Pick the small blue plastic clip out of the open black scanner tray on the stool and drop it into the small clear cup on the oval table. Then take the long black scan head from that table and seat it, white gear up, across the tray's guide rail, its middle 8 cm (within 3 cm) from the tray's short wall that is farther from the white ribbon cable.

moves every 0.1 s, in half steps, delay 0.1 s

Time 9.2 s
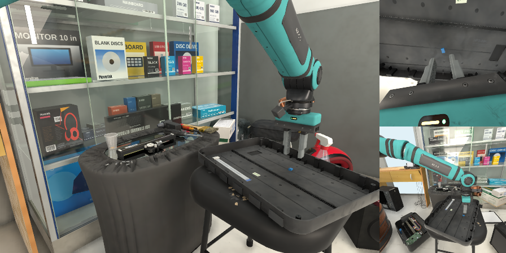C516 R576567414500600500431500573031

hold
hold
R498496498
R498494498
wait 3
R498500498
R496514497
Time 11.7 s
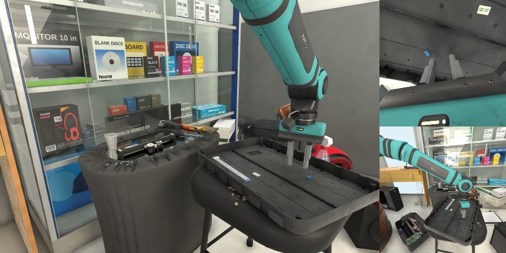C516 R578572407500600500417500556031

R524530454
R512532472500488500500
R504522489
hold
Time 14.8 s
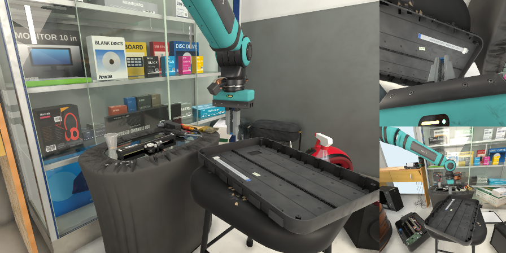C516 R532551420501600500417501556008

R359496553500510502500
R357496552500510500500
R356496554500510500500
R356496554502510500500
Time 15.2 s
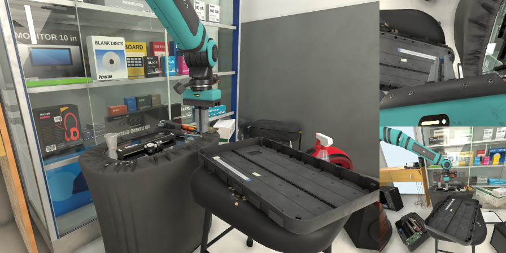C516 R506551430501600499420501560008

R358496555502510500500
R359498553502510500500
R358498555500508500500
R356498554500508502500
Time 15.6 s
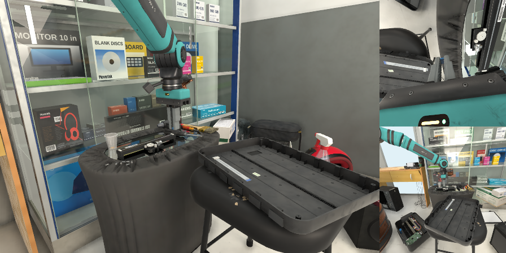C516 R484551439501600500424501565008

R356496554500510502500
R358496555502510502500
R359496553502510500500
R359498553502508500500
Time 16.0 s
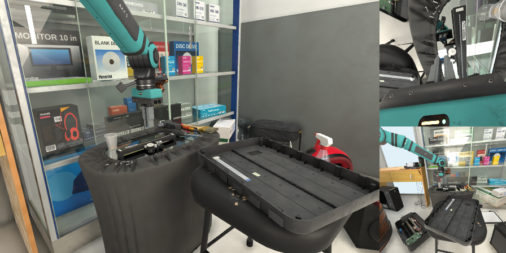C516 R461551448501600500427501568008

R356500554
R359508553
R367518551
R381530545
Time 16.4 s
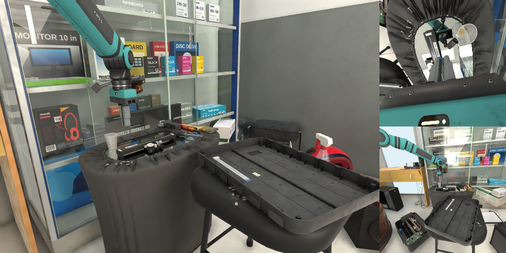C516 R439552457501600500429501571008

R410538533
R441542521
R471528510
hold
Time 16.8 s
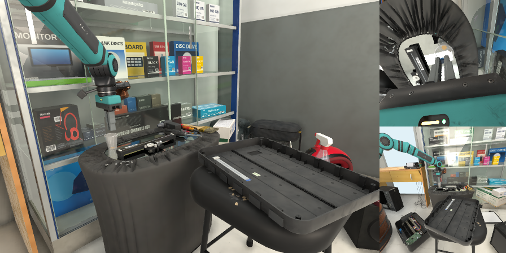C516 R425558462501600500429501571008

R496502501
hold
hold
R500496498500500500513
hold
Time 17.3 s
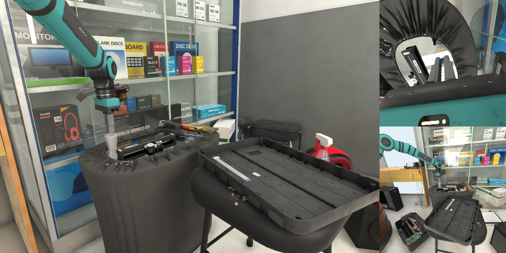C516 R424560463500600500429500571008

R500496498
hold
hold
hold
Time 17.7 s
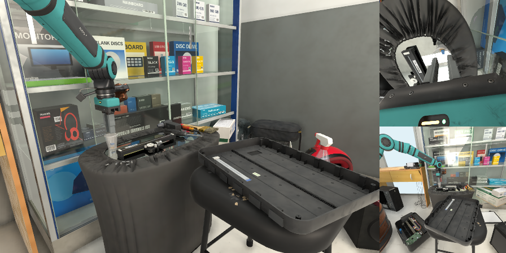C516 R424560463501600500429500571021

R518492491
R538490483500500500516
R571488474
R593494464500500500524
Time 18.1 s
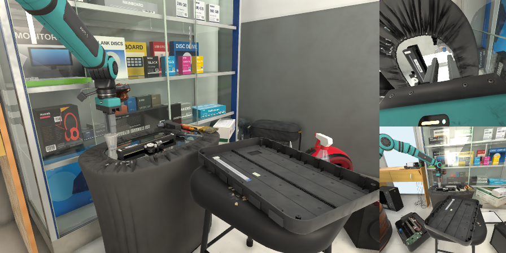C516 R426559462501600500429500571030

R606508458
R604522458500500502504
R586528467
R562528476
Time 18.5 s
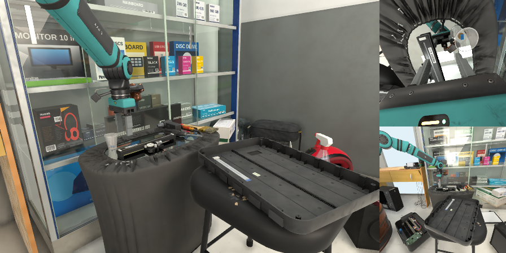C516 R441560456500600500429500571058

R538518485
hold
hold
hold
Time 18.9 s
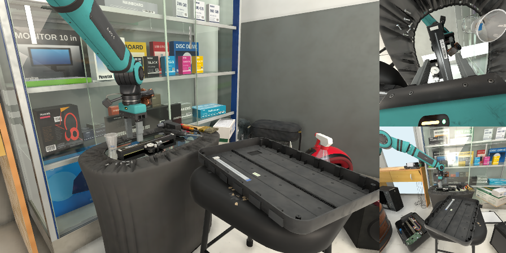C516 R449564453499600500429500571058

hold
hold
R500510498
R500524498500500498500
R500538498
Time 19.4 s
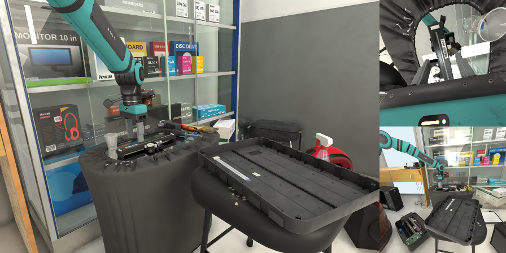C516 R449565453500600500429500571058

R500544498
R500540498
R500534498
R500520500502500500500
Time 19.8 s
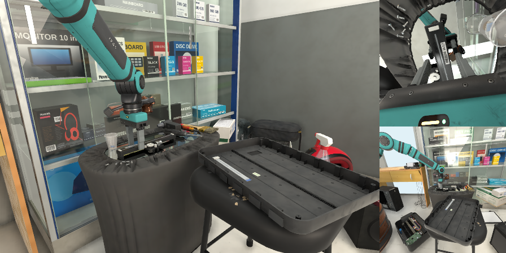C516 R449572453500600500429501571058

hold
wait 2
R500496498
hold
hold
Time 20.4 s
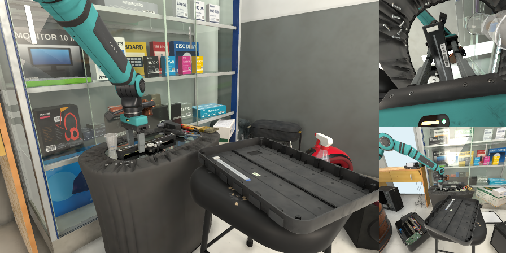C516 R449574453500600500429500571058

hold
R500496498
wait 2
R500496498500500500460
R500496498500500500460
R500496498500500500460
R500496498500500500490
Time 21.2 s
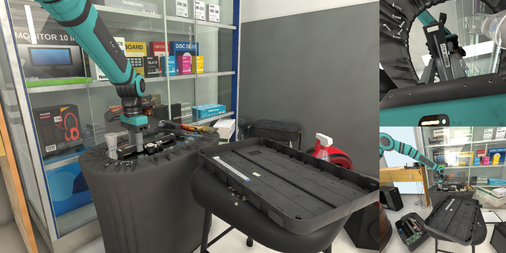C516 R449574453500600500429500571031

R500496498500500500490
R500496498500500500490
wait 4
R500474500
R502450498
R507416493
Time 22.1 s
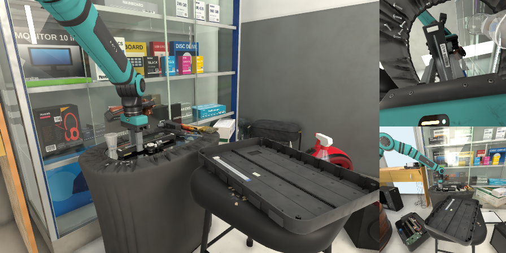C516 R450574453500600500429500570031

R519394486
R546396466
R574412448500502500500
R596438432500506500500
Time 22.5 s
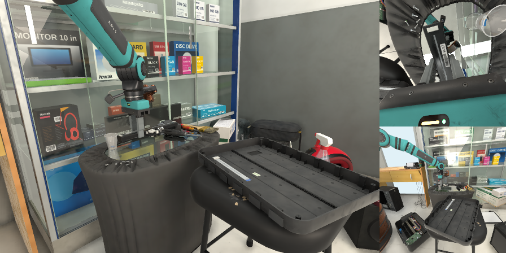C516 R454559451500600500429500571031

R608460422500510500500
R615476417500512498500
R617486416500512498500
R617492416500512498500
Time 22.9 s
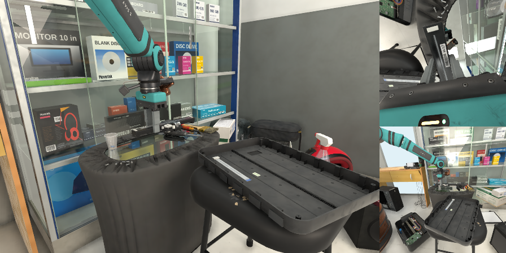C516 R470553439500600500433500574031

R617494418500512500500
R619496416500514500500
R619496416500514500500
R619496416500512498500
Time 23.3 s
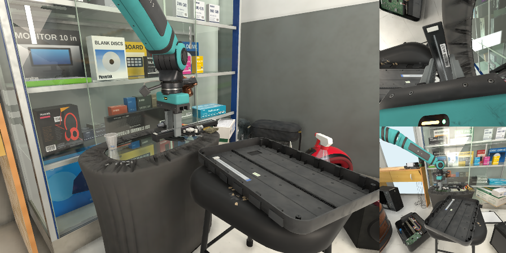C516 R489552426500600501438499579031

R617496416498512498500
R617496416498512498500
R617494416500512498500
R617496416500512498500
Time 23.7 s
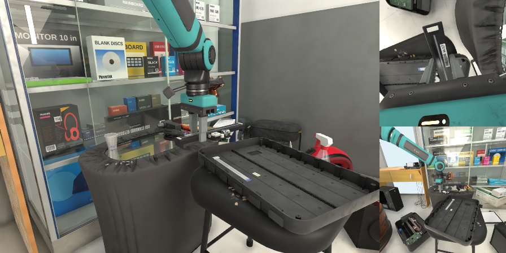C516 R508552412500600500444500583031

R617496416500512500500
R619498416500514500500
R619498416500514500500
R619502416500514498500
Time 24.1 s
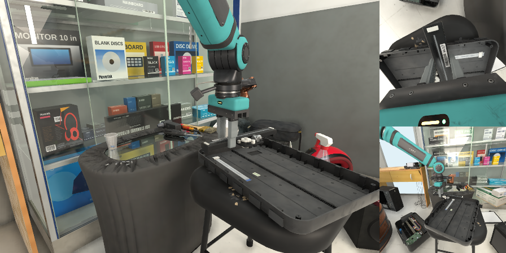C516 R526552399500600500450499586031

R617506416500512498500
R617514418498510498500
R614524419498508498500
R605540425
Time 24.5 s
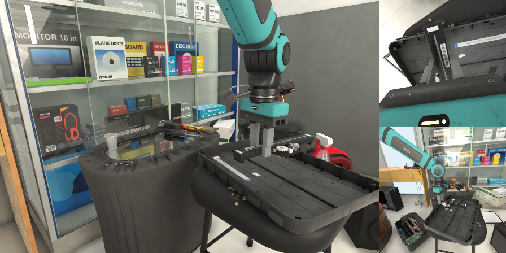C516 R545554386500600500456500590031

R591552435
R563558454500502500500
R539554471
R517536487
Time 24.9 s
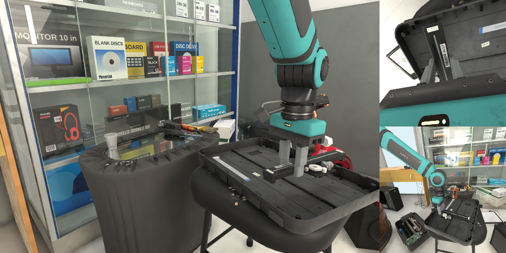C516 R559563376500600500457500590031

R506518493500500498500
hold
hold
R500496500
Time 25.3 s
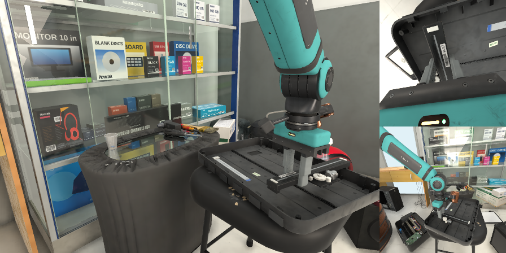C516 R560566375500600500458500591031

hold
hold
hold
R498498502
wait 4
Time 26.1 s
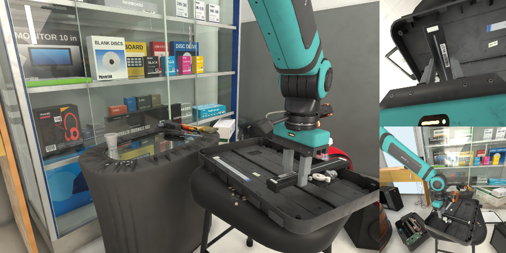C516 R560567375501600500457500590031

R500516498
R500536498
R500550498
R498546498
R498536498
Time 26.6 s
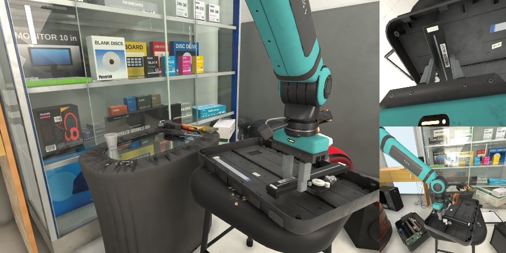C516 R560571375500600500457500591031

R498528498
R500518498
hold
R500500500
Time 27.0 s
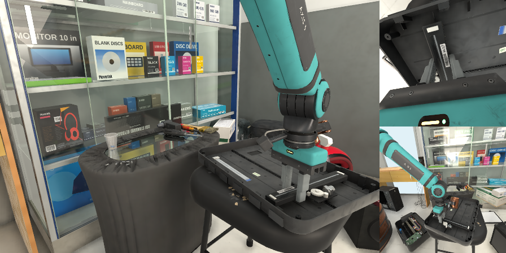C516 R560576375500600500457500591031

hold
hold
R498498500500502500525
hold
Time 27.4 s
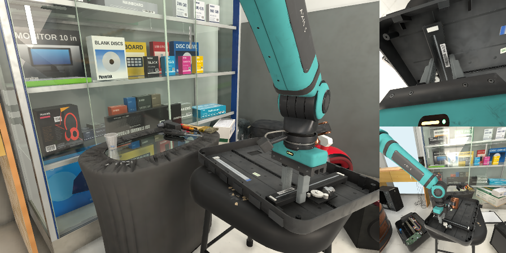C516 R560577375500600500457500591031

hold
hold
R498486498
R498468498
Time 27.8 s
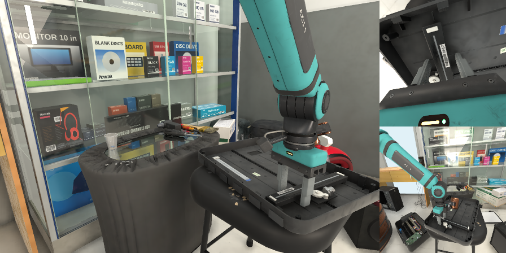C516 R560577375500600500458500591056

R493440496
R485412493
R476394489
R471384484
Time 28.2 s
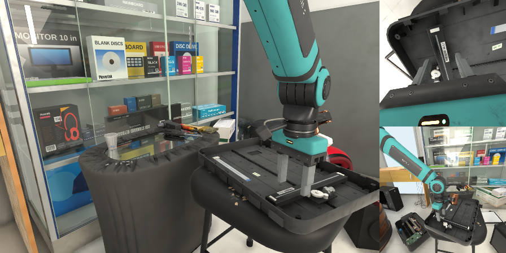C516 R559568375500600500458500591056

R469394483
R472412486
R480440490
hold
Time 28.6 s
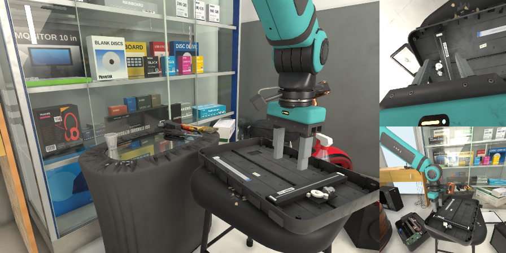C516 R554552372501600500458500591056

R495484497
hold
hold
hold
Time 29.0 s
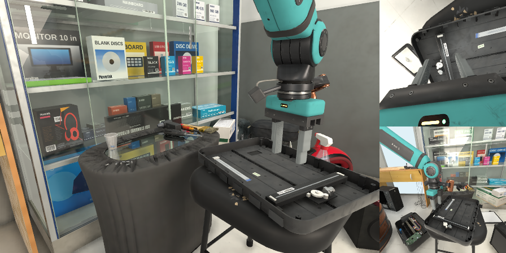C516 R553550372500600500458500591056

hold
hold
hold
hold
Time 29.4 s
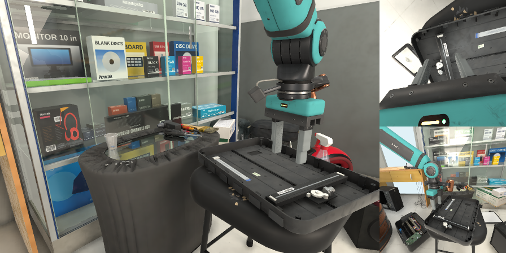C516 R553550372500600500458500591056

hold
hold
hold
hold
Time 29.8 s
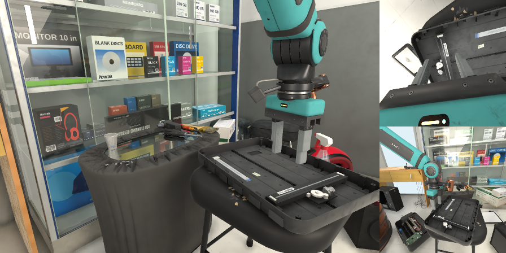C516 R553550372500600500458500591056

done
